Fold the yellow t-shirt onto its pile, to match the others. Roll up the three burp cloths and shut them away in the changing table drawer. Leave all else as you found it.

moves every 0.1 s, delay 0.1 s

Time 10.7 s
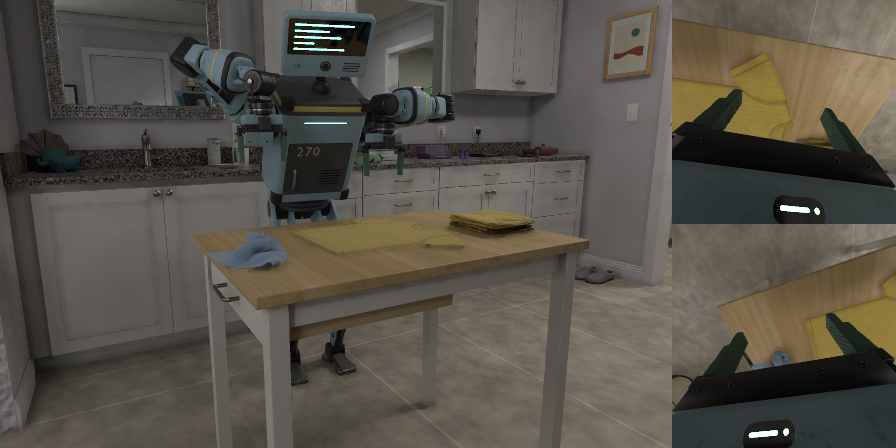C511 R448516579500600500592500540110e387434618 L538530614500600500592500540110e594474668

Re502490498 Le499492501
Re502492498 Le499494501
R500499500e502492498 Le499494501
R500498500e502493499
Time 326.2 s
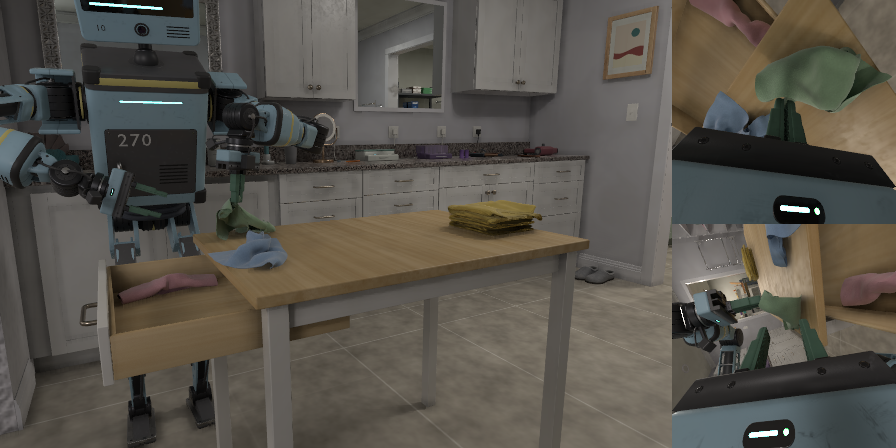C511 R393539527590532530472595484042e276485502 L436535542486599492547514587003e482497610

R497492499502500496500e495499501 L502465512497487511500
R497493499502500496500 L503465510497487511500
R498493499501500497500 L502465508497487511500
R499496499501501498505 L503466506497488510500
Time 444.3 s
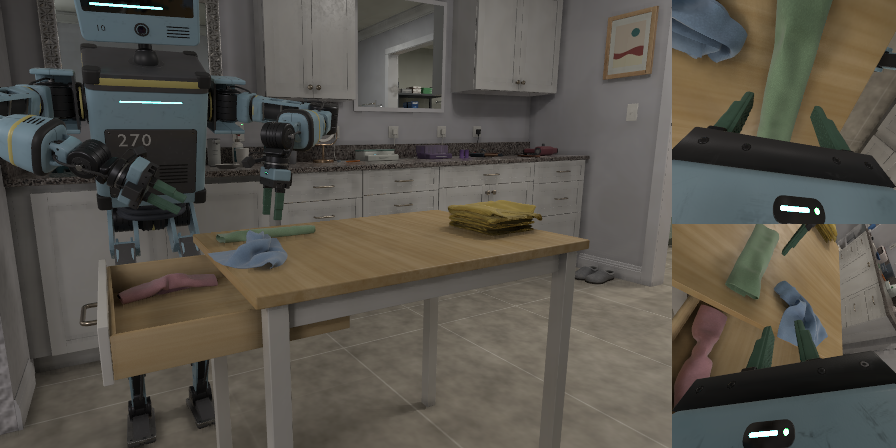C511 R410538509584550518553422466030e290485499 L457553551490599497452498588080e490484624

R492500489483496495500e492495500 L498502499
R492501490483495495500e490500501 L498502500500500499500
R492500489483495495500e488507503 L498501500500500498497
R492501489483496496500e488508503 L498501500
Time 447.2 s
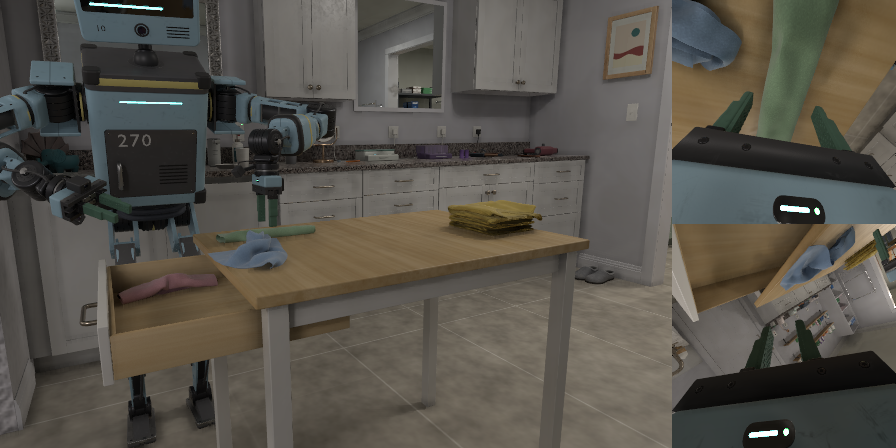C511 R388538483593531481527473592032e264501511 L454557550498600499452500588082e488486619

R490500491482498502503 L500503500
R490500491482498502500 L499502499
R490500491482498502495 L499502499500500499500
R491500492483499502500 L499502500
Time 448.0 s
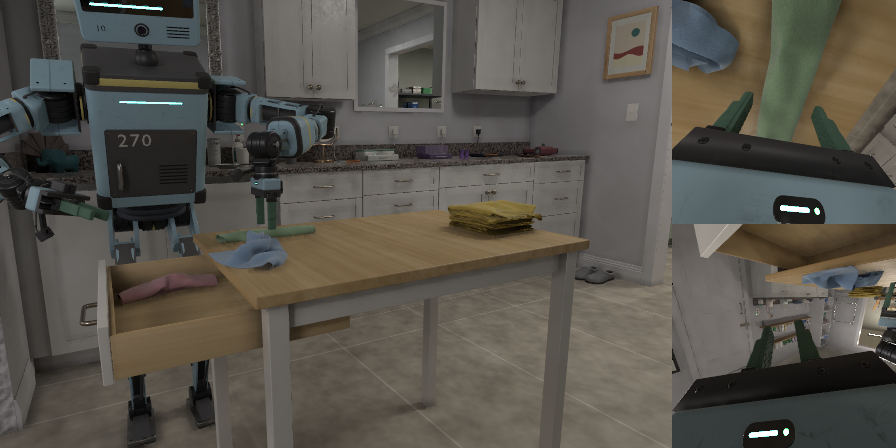C511 R380538475593523472521528594030e258507517 L453559550499600499452500588082e488487618

R490499493482499503500 L499502499
R490499492482499504500 L499502499
R490500492482499504500 L500503500
R491499492482499504505 L500503500
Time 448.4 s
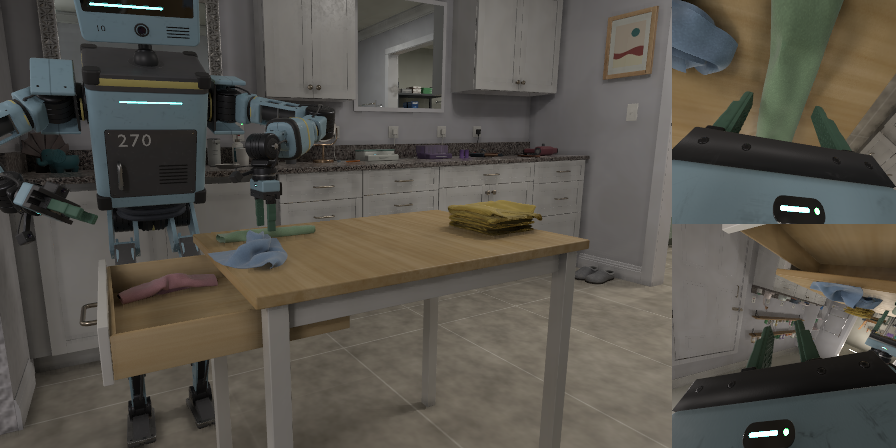C511 R375538472593519468518554583030e255509520 L453560550500600500452500588082e487488617

R491499493483499504500 L499502500
R491499493483500504500 L499502499
R490500493482500504497 L499503499
R490500493482499505500
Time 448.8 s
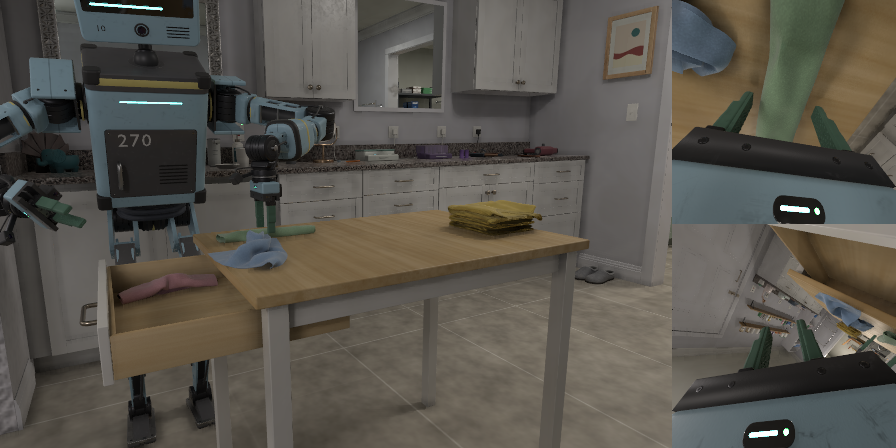C511 R371538468592515463512577563032e254513524 L453562549499600500452500588082e487488616

R490499493483499505500 L500502501
R490499493483500505500 L500503501
R491499493483500505500 L500503500
R491499493482500505500 L500502499500500499500
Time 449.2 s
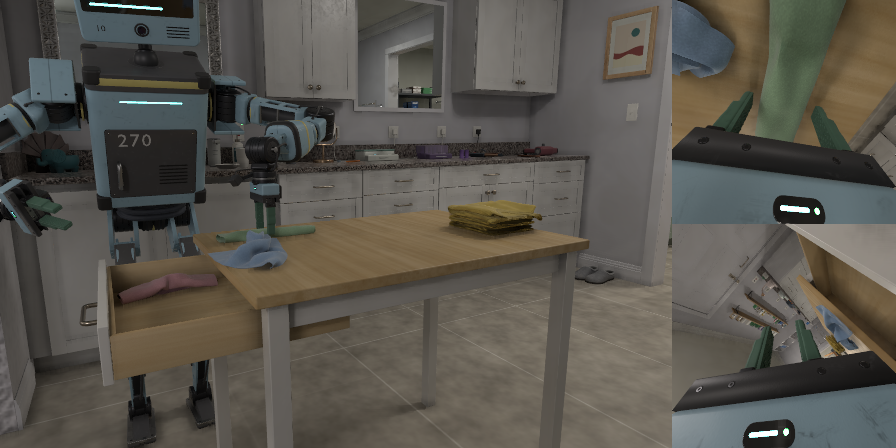C511 R366537465591512461505591540032e252516527 L453563550499600500452500588082e487489616

R491499493482499505500 L500503500
R490499494483499505500 L499503500500500500503
R490498493483500505500 L500502500
R490499494483500505504 L500502500500500500496
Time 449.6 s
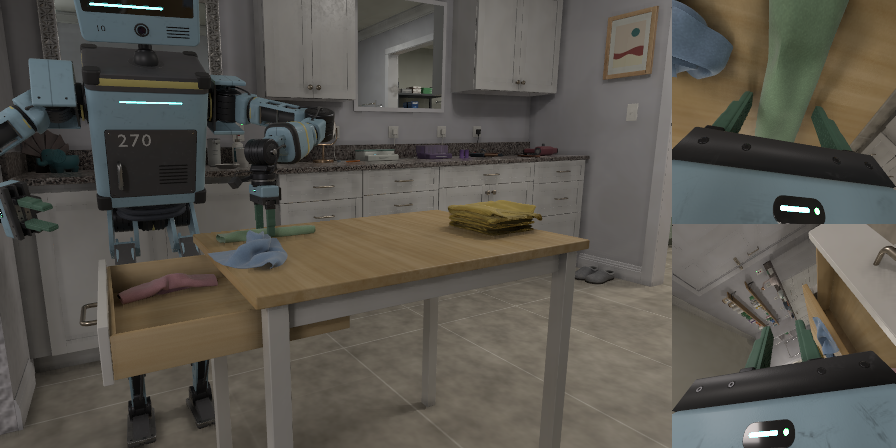C511 R362537462591509459498598518032e252519531 L452564549500600500452500588085e487489616

R491499494483500506500 L500503500
R491499494483500506497 L500503500
R491499495484500505500 L500503500
R491500495484500505500
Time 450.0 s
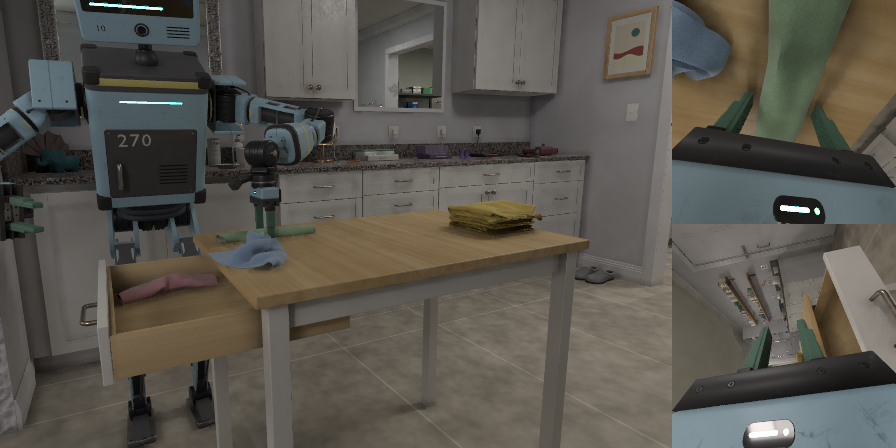C511 R358536460590506457490599491034e252523535 L452565549500600500452500588081e487490616

R492499495484500506500 L499501500
R493499495485501505500 L500501500
R495500497491501503500 L500501500
hold
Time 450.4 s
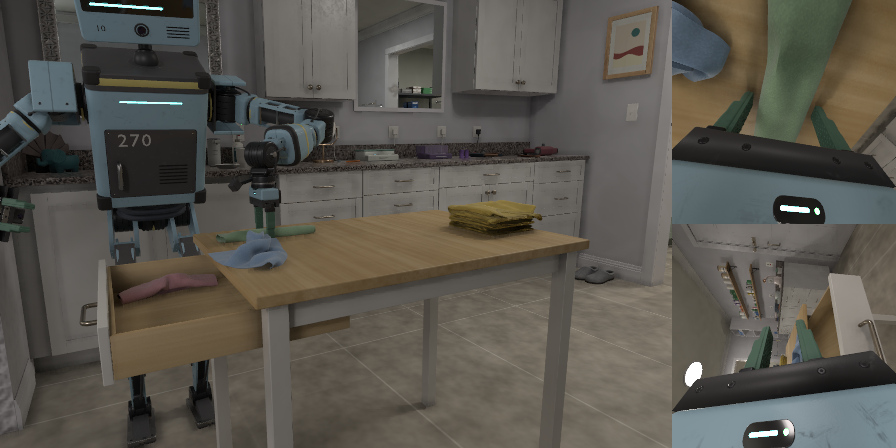C511 R355536458590502456482594470034e253527538 L452565549500600500452500588081e486490616

hold
R500500500
L500500500500500500497
L500500500500500500508
L500500500500500500497
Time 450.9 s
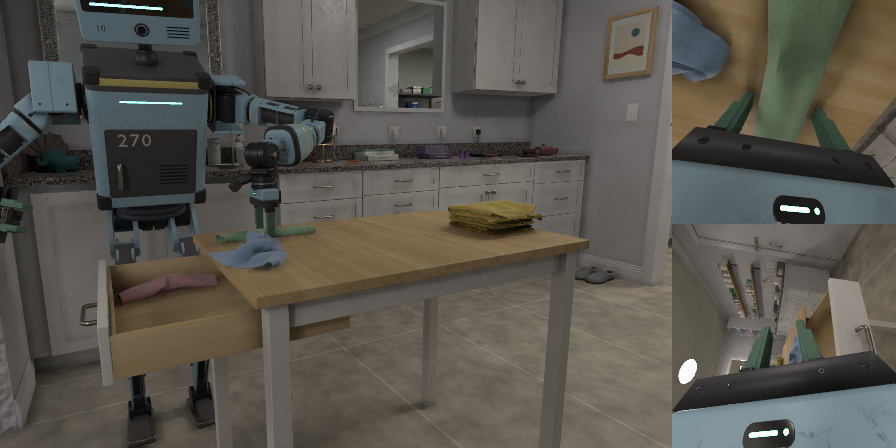C511 R355536457590502456482593469034e253526538 L452565549500600500452500588079e487490616

hold
hold
L500500500500500500497
hold
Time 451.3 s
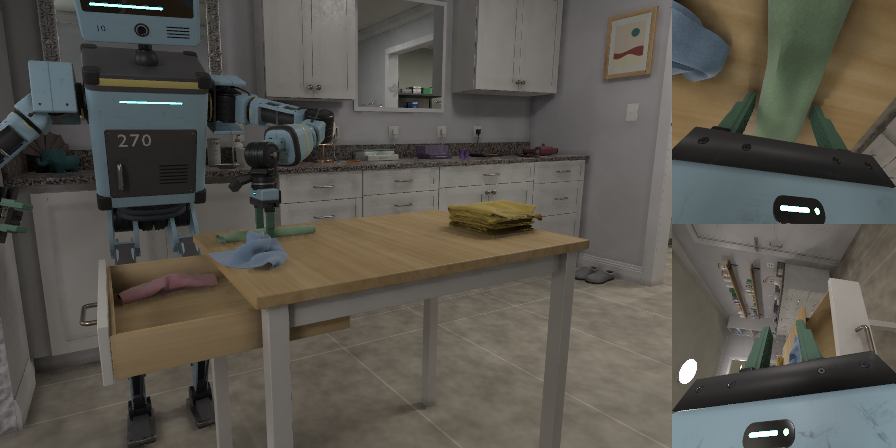C511 R355536457590503456482593469034e253526537 L452565549500600500452500588072e487490616

L500500500500500500497
hold
L500500500500500500497
hold
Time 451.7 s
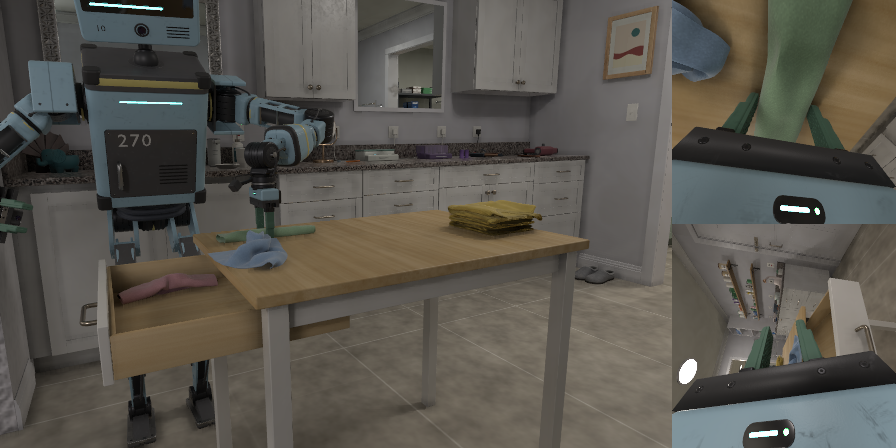C511 R355536457590503456482593469034e253526537 L452565549500600500452500588066e487490616

hold
L500500500500500500497
hold
L500500500500500500497
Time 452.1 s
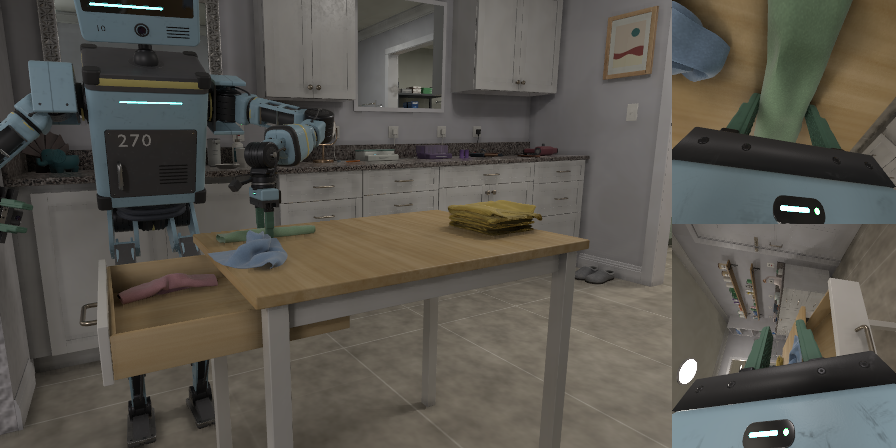C511 R355536457590503456482593469034e253526537 L452565549500600500452500588063e487490616

hold
L500500500500500500497
hold
L500500500500500500497
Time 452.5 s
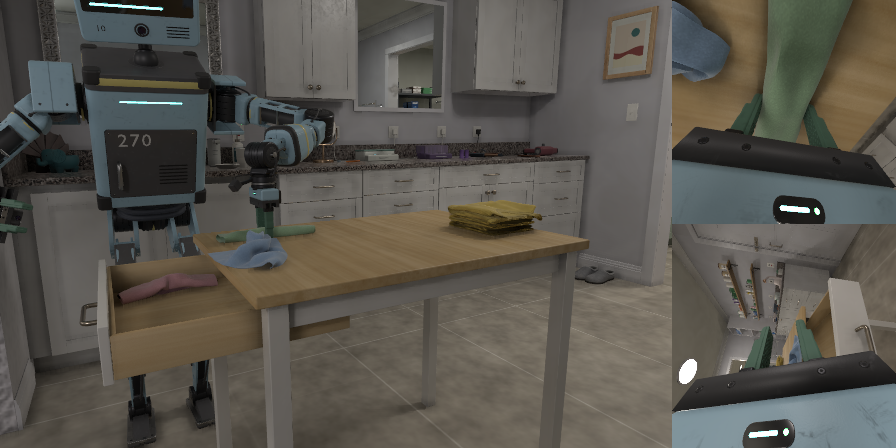C511 R355536457590503456482593469034e253526537 L452565549500600500452500588057e487490616

hold
L500500500500500500497
hold
L500500500500500500497
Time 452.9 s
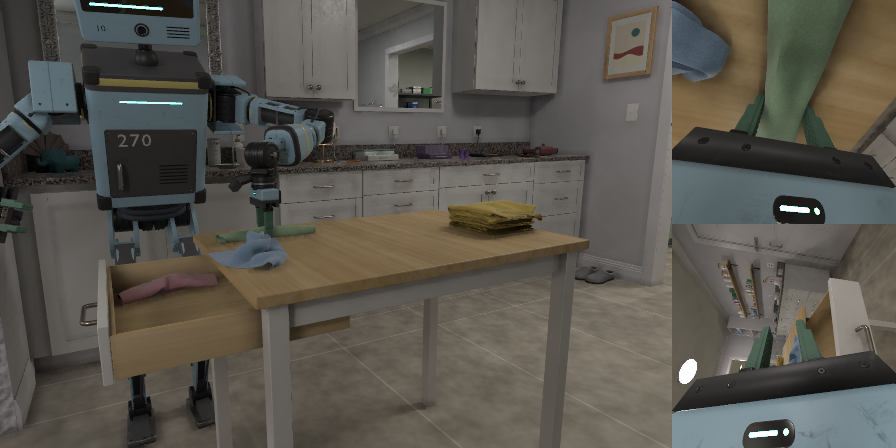C511 R355536457590503456482593469034e253526537 L452565549500600500452500588051e487490616

hold
hold
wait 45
L500500500500500500497
L500500500500500500508
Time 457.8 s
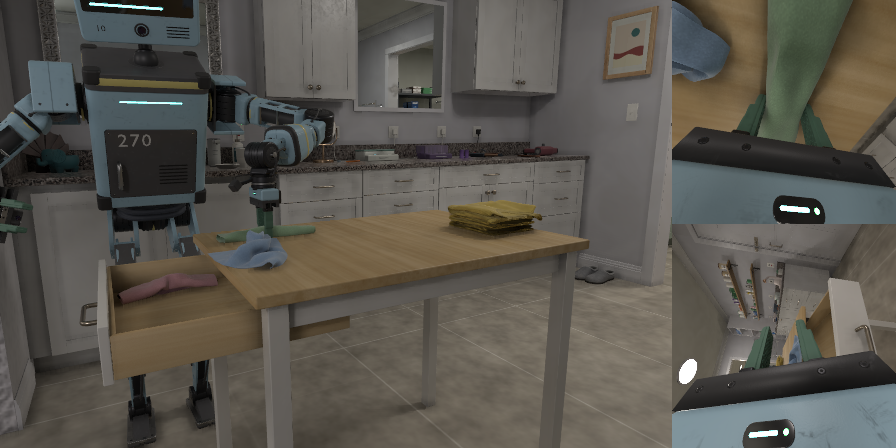C511 R355536457590503456482593469034e253526537 L452565549500600500452500588045e487490616

L500500500500500500497
hold
L500500500500500500497
hold
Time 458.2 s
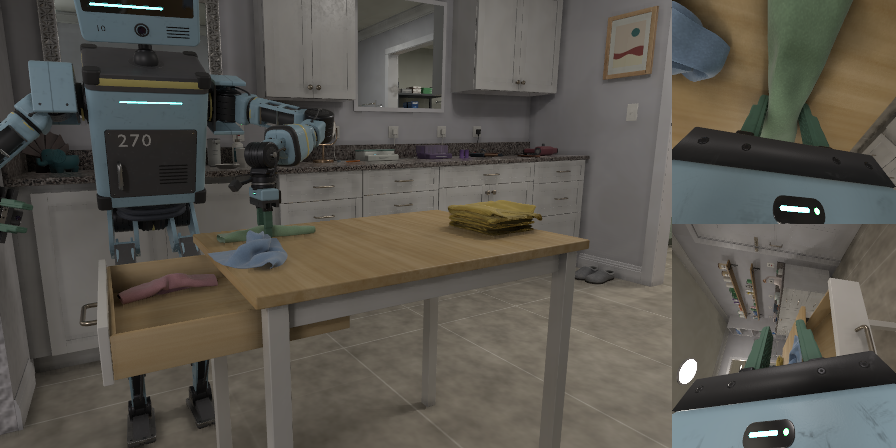C511 R355536457590503456482593469034e253526537 L452565549500600500452500588039e487490616

hold
hold
L500500500500500500497
L500500500500500500496
L500500500500500500497
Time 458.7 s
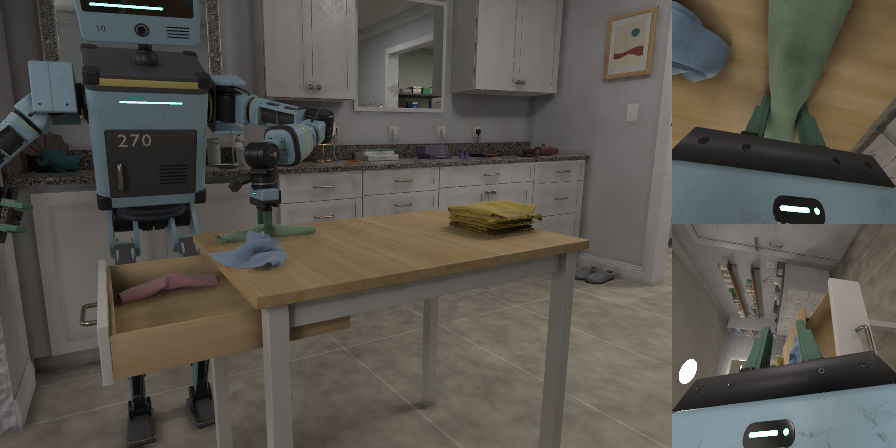C511 R355536457590503456482593469034e253526537 L452565549500600500452500588035e487490616

hold
L500500500500500500497
hold
L500500500500500500497
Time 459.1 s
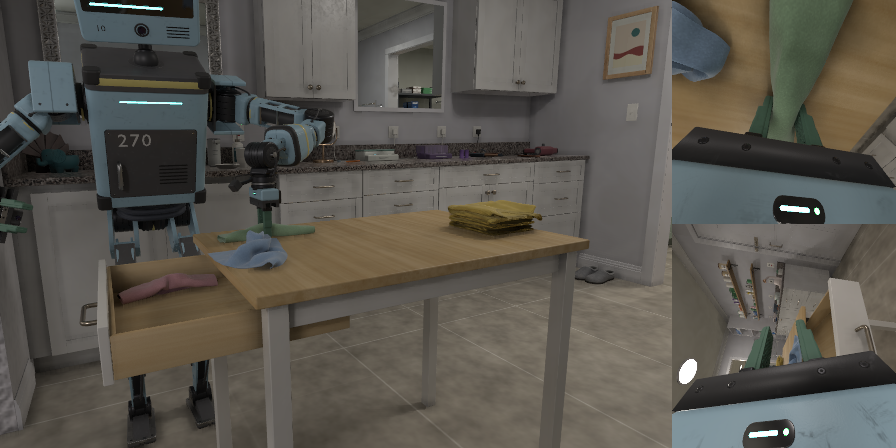C511 R355536457590503456482593469034e253526537 L452565549500600500452500588030e487490616

hold
L500500500500500500497
hold
L500500500500500500497
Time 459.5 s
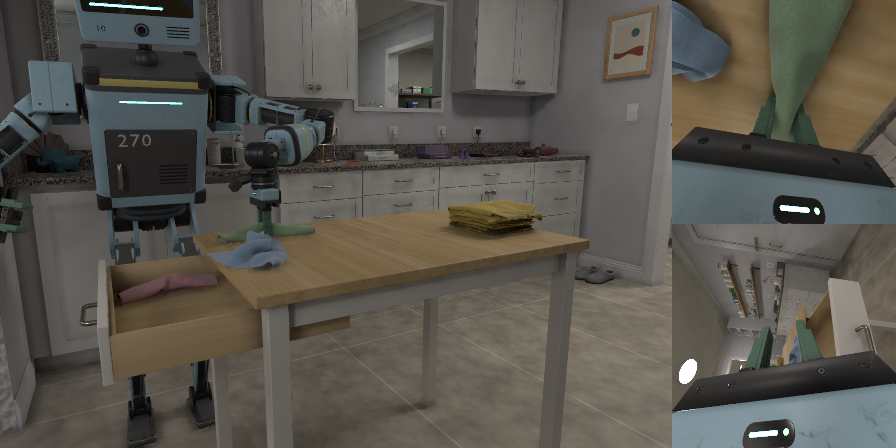C511 R355536457590503456482593469034e253526537 L452565549500600500452500588024e487490616

hold
L500500500500500500497
hold
L500500500500500500497
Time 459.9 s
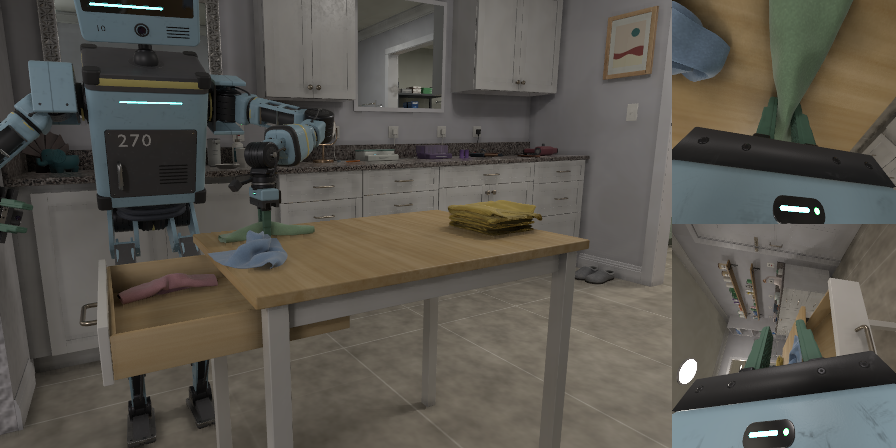C511 R355536457590503456482593469034e253526537 L452565549500600500452500588019e487490616

hold
L500500500500500500497
hold
L500500500500500500497
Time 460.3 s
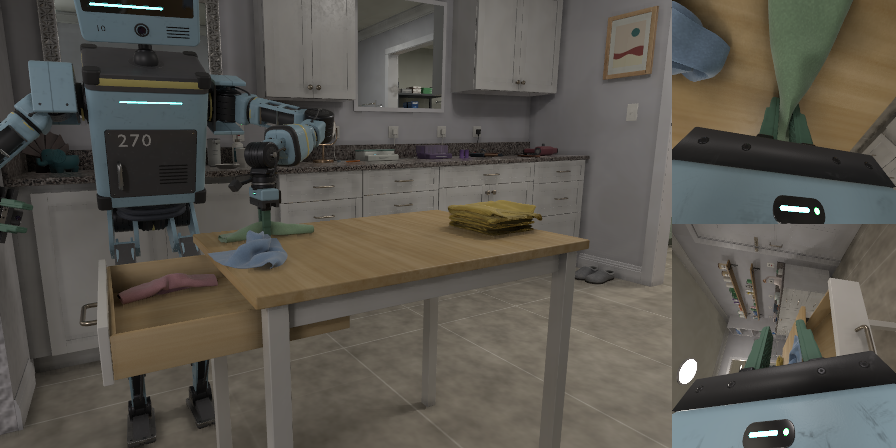C511 R355536457590503456482593469034e253526537 L452565549500600500452500588014e487490616

hold
L500500500500500500497
hold
hold
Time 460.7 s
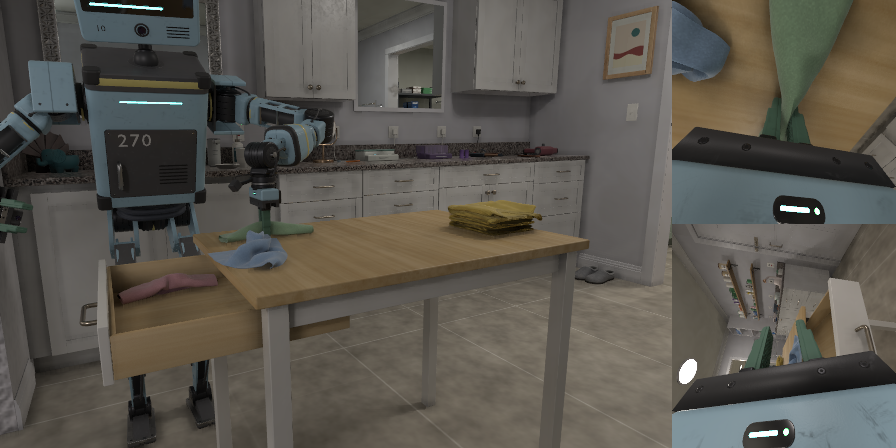C511 R355536457590502456482593469034e253526537 L452565549500600500452500588009e487490616

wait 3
L500497500
L500493500
L499490499
L499489499
L499488499
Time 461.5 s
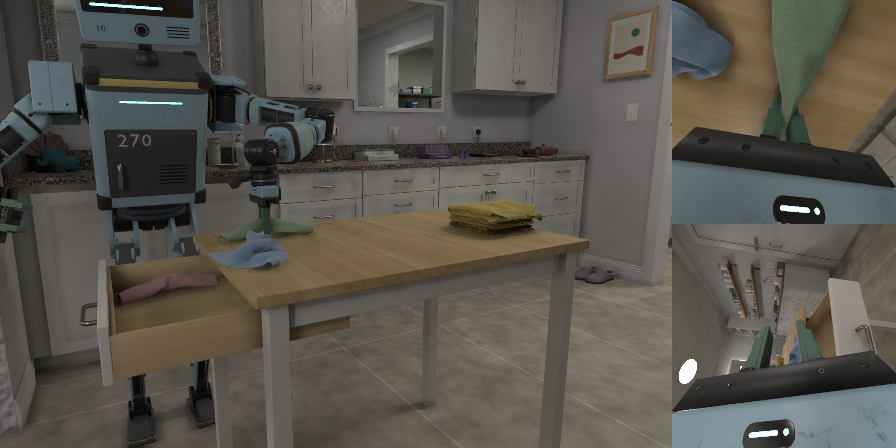C511 R355536457590502456482593469034e253526537 L452562549500600500452500588009e487489616

L500487499
L500486499e501491499
L500486499e501490499
L499486499
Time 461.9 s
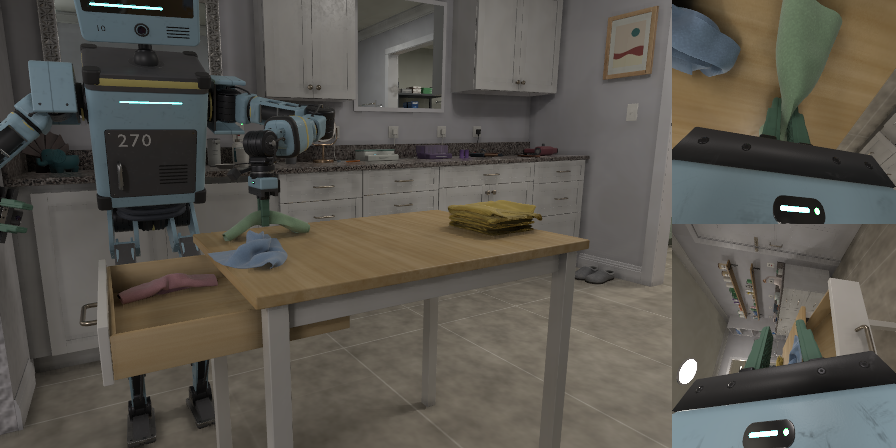C511 R355536457590502456482593469034e253526538 L452556549500600500452500588009e487485616

L498486499
L498485498
L497484497
L495483496
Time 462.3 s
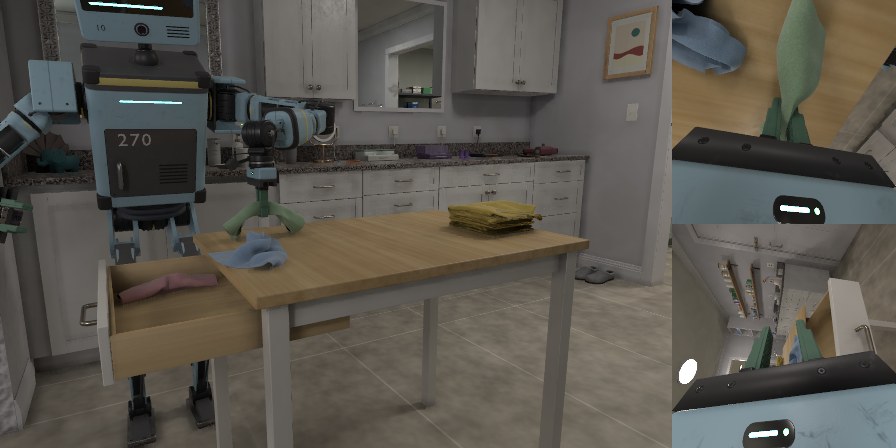C511 R355536457590502456482593469034e253526538 L451550548500600500452500588009e488483615

L493482494
L491482493
L490482492
L489483491
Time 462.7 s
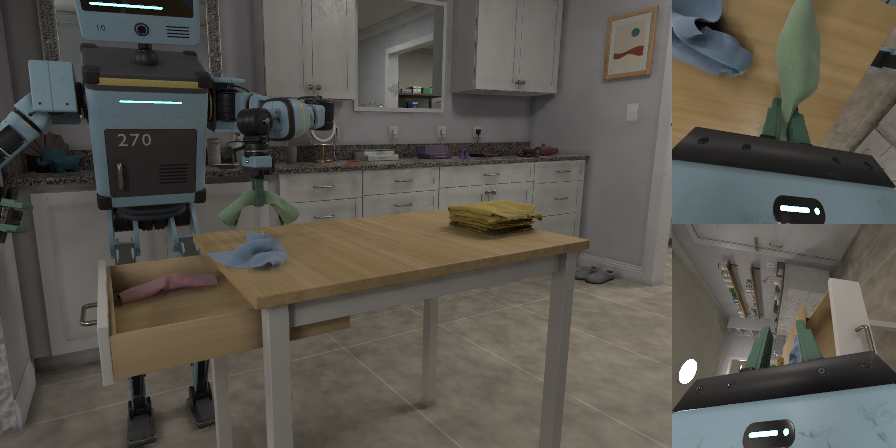C511 R355536457590502456482593469034e253526538 L448542545500600500452500588009e487480611

L488485491
L487488490
L487491490e494493485
L485493489
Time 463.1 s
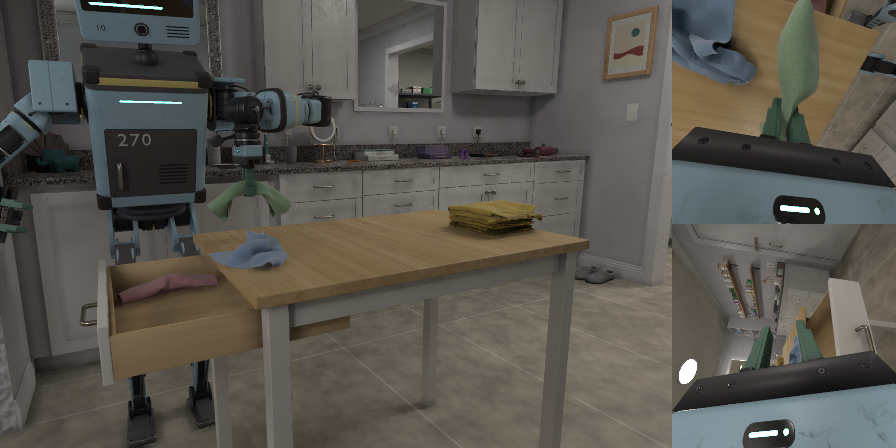C511 R355536457590503456482593469034e253526538 L443536541500600500452500588009e484478605

L484495488
L483496487
L482497485
L480497483
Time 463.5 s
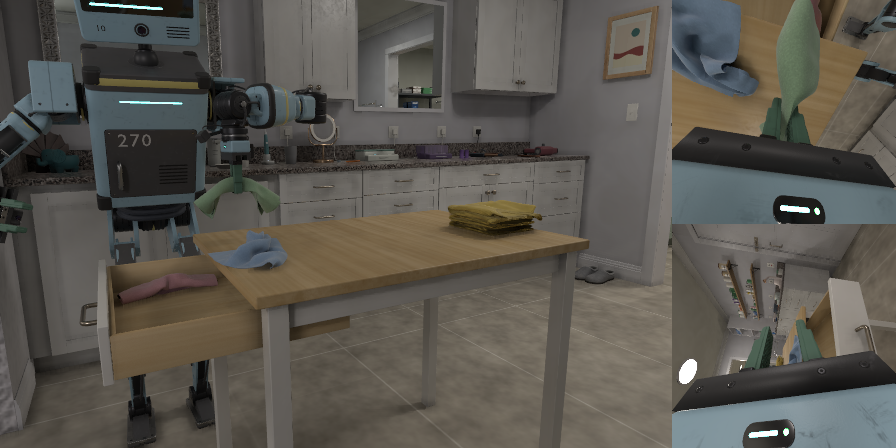C511 R355536457590503456482593469034e253526538 L436534536500600500452500588009e480477597

L479497482
L479497482
L478498482
L478499482e482496479
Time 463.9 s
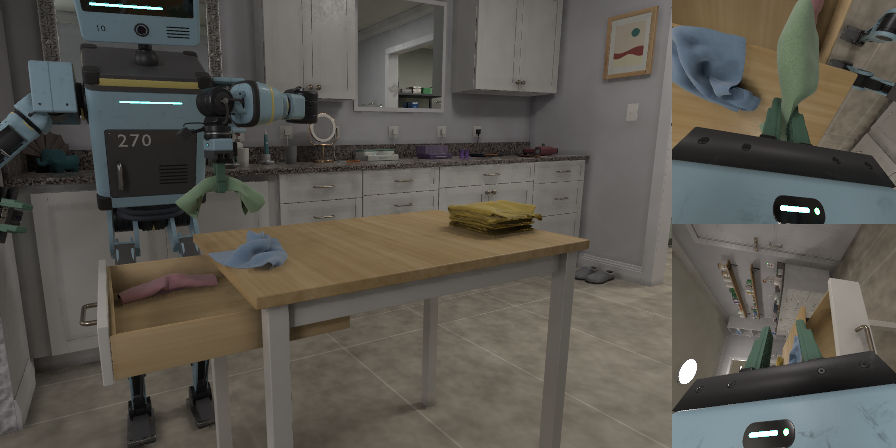C511 R355536457590503456482593469034e253526538 L426533528500600500452500588009e473477587

L480499483
L481499483
L482500484
L483501484
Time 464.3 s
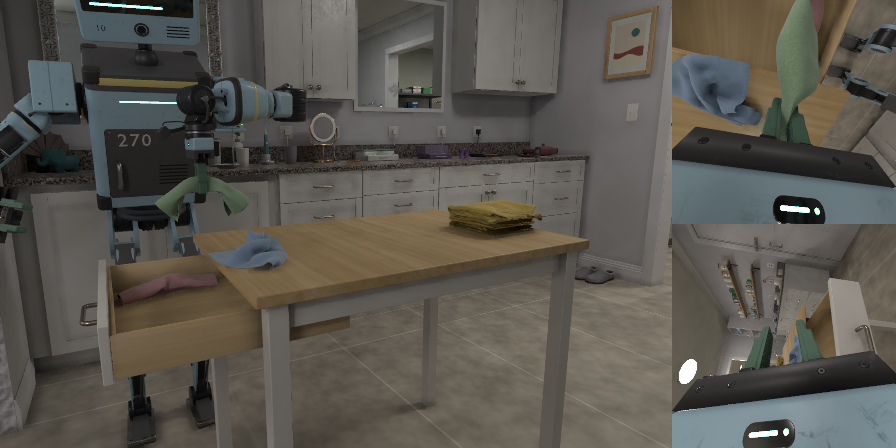C511 R355536457590503456482593469034e253526538 L418532520500600500452500588009e465477579

L485502484
L485504483
L485507483
L485509483
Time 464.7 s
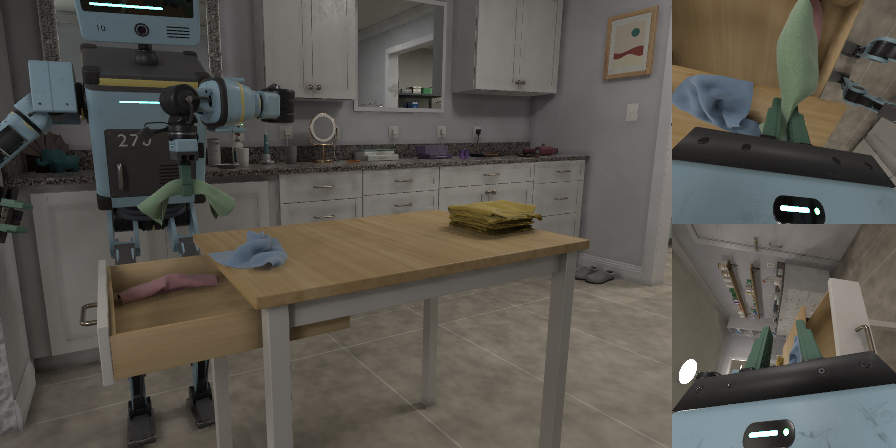C511 R355536457590503456482593469034e253526538 L411534513500600500452500588009e457478573

L485510483
L486510484
L487510484
L489509485e482501490
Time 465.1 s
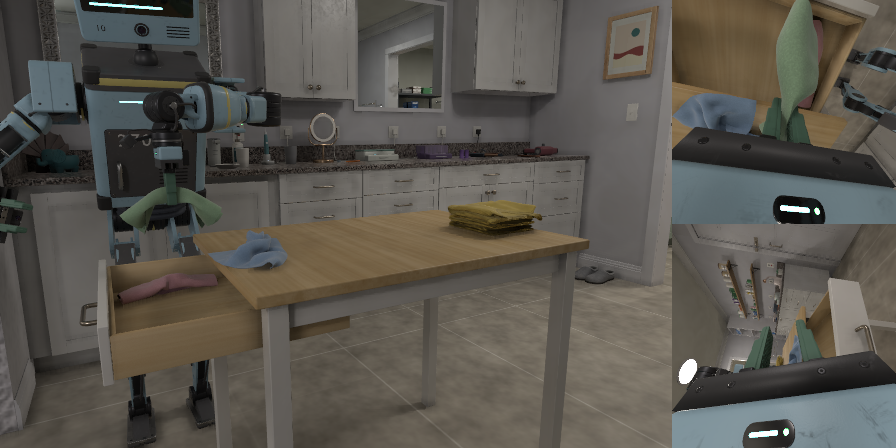C511 R355536457590503456482593469034e253526538 L404539504500600500452500588009e448481568

L490508488
L492506490
L494505492
L497503496
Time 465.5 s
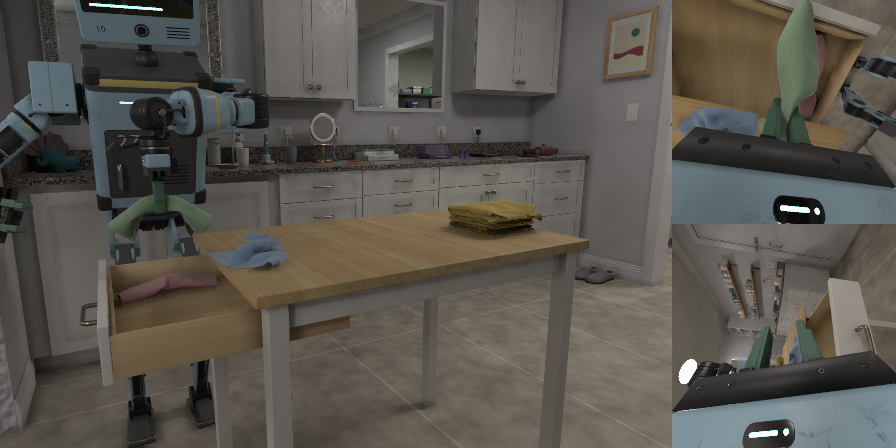C511 R355536457590502456482593469034e253526537 L401541500500600500452500588009e442481565

hold
hold
hold
hold
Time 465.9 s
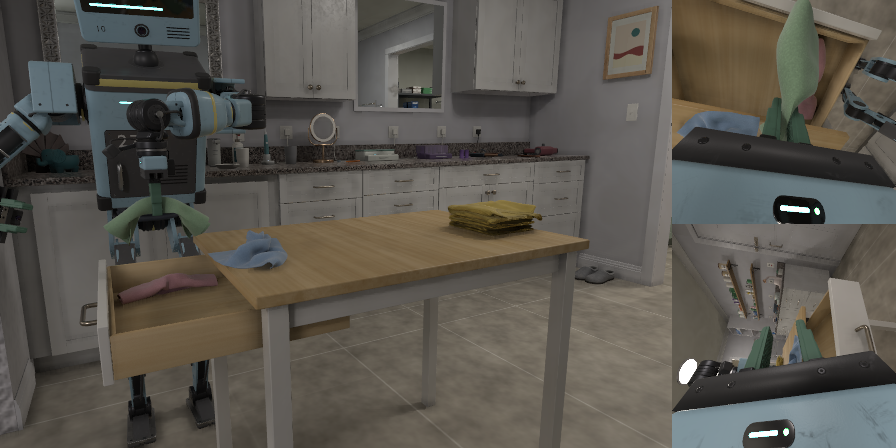C511 R355536457590502456482593469034e253527537 L400542500500600500452500588009e442481565

hold
hold
hold
hold
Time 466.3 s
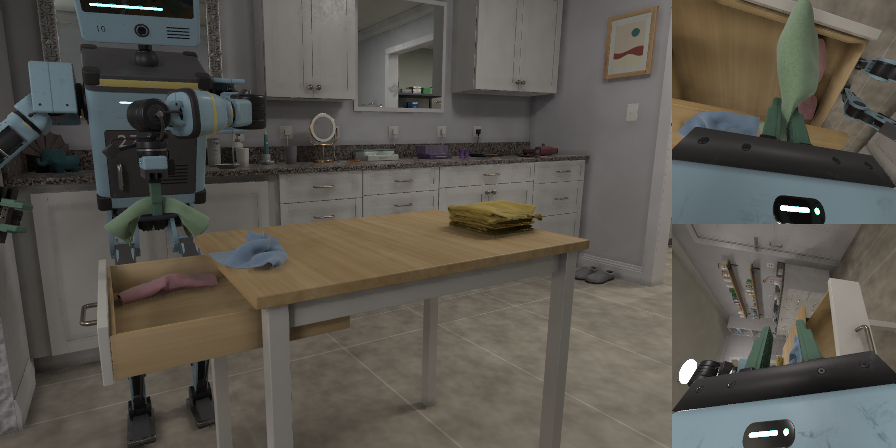C511 R355536457590503456482593469034e253527537 L400542499500600500452500588009e442481565

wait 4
L500501500
L500504499
L499509499
L498512499
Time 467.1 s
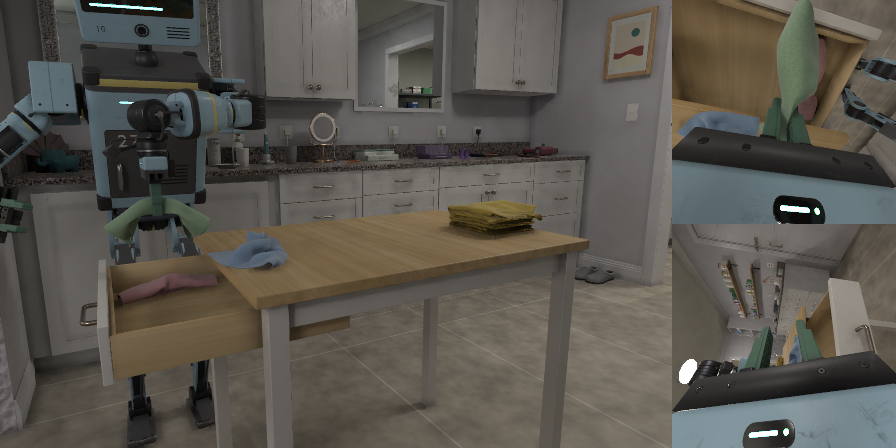C511 R355536457590502456482593469034e253527537 L400543499500600500452500588009e441483565

L499514498
L499515498
L499516499
L499517499
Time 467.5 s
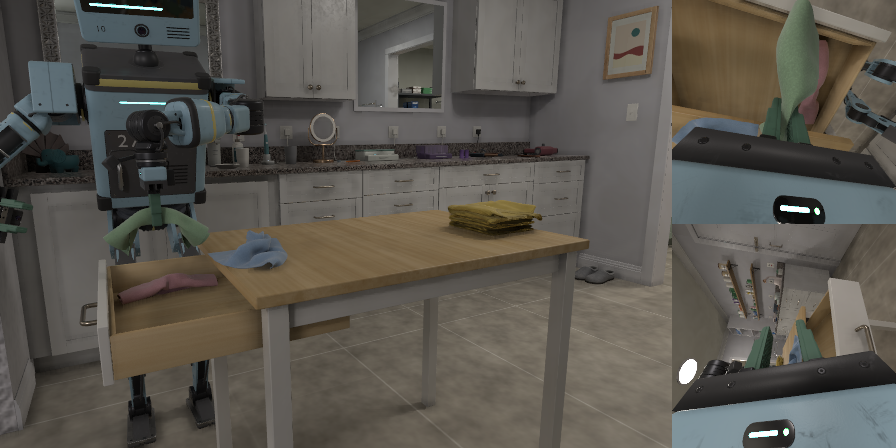C511 R355536457590503456482593469034e253527537 L400549499500600500452500588009e439486564

L499517499
L499516499
L499516498
L500516499
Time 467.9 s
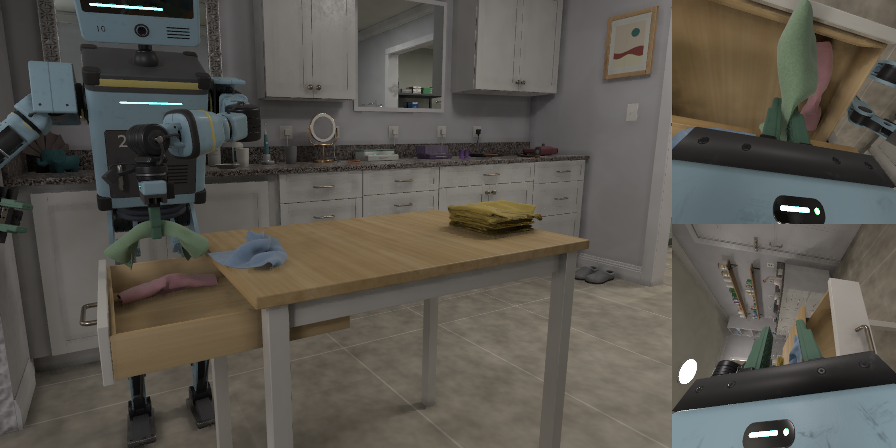C511 R355536457590503456482593469034e253526537 L399557498500600500452500588009e437490564

L501515499e495504500
L501514499
L501515500500500499500
L501515500501500499500
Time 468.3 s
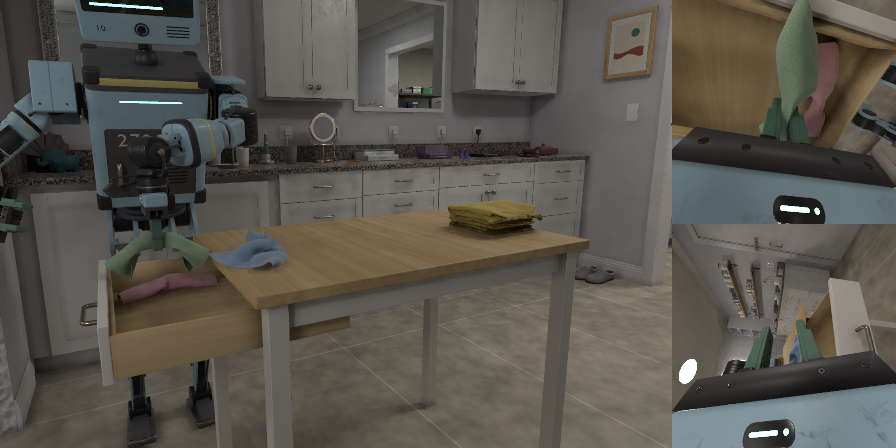C511 R355536457590502456482593469034e253526538 L400563498500600500452500588009e435493564

L501512500501500499500
L501511500501500498500
L502511500
L503510500501500498500
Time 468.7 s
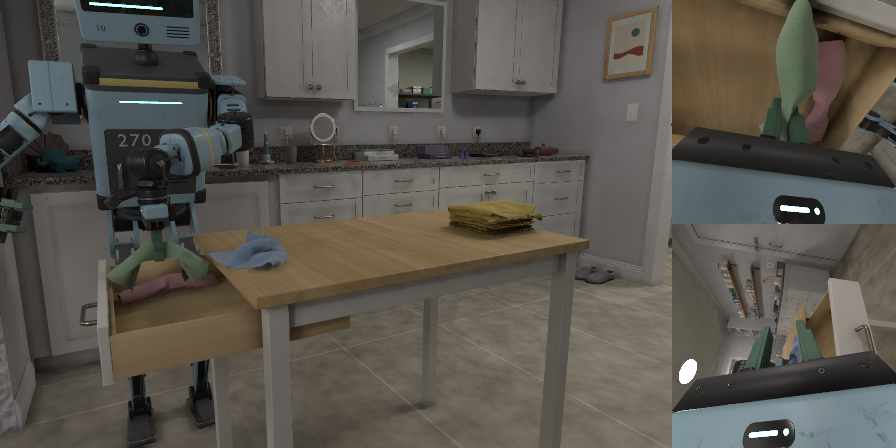C511 R355536457590503456482593469034e253526538 L400569498502600502452500588009e431495564

L505509500501500497500
L504508501501500496500
L504508502502500497500
L503508502502500497500
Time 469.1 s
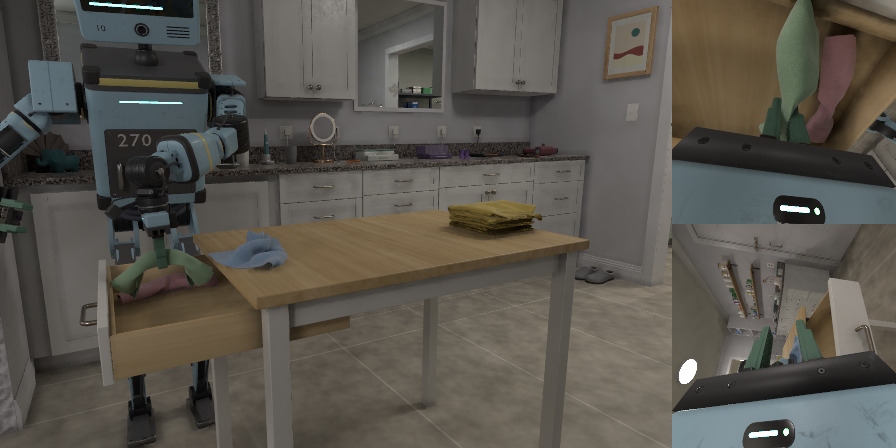C511 R355536457590503456482593469034e253526538 L402573498507600503452500588009e428497564

L503507502501500497500
L503507502501500497500
L504507502501500497500
L503507503501500498500
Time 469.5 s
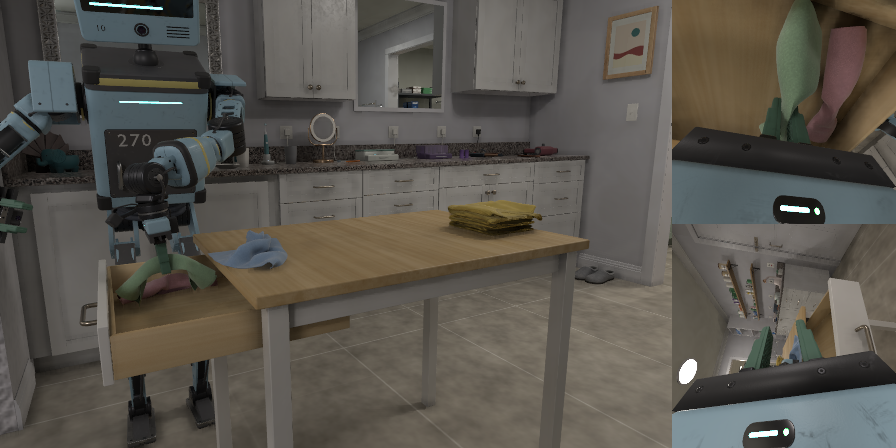C511 R355536457590503456482593469034e253526538 L404577499512599506452500588009e425499564

L503507504502500498500
L503507504502500497500
L503507503
L503507504501500499500
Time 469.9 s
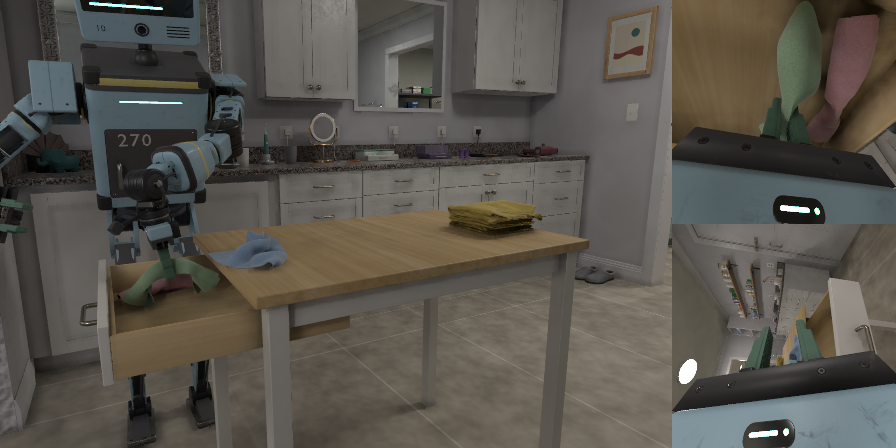C511 R355536457590503456482593469034e253526538 L405579500515599508452500588009e424500564

L504508505502500499500
L503508505502500499500
L503508506502500500500
L503508506502500500500
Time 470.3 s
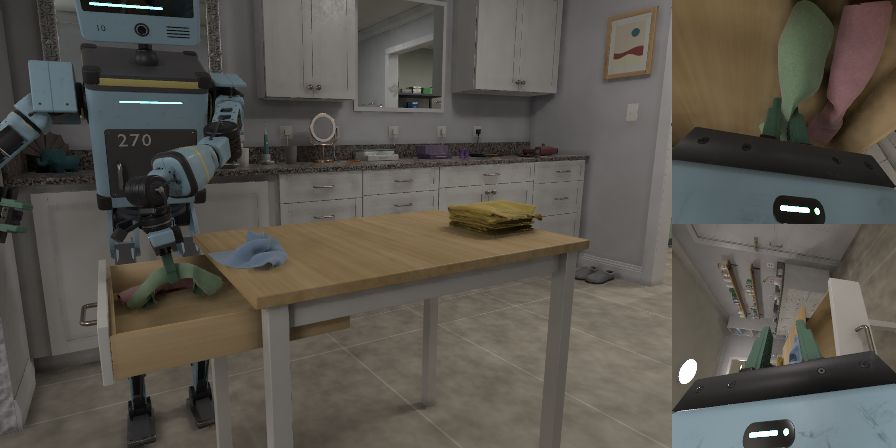C511 R355536457590503456482593469034e253526538 L406583503516598511452498588009e423502565

L503508506502500500500
L502507506502500500500
L502507506502500500500
L502507506
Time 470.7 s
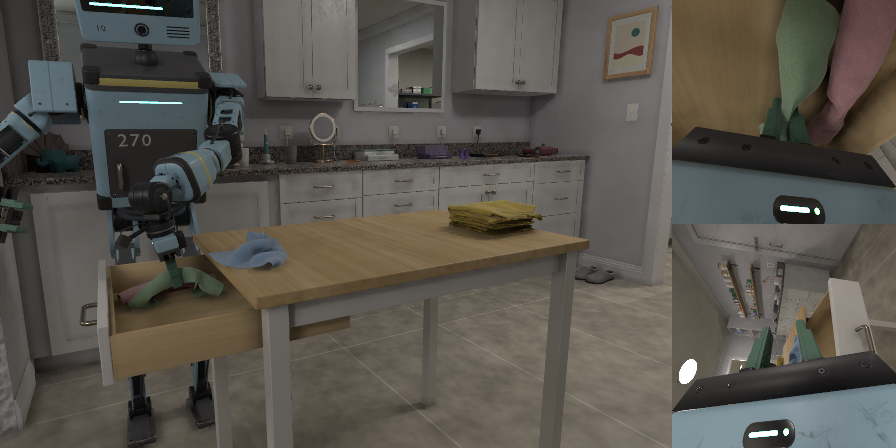C511 R355536457590503456482593469034e253526538 L407586505516598514452495588009e423504565

L501507505501500502500
L501507504501500503500
L500507504501500503500
L500506504500500502500
